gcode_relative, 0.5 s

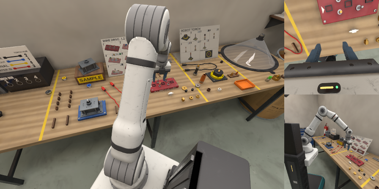R 136 -531 168, 0 0 -100, -82 -57 0, 58. Base. Head -64 48. Camera -42 80 720, 30 -60 -75, -90 -44 0

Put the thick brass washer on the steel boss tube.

G91 G1 X-82.8 Y-88.1 Z-3.9 A-0.3 B0.4 C5.4 S58.1
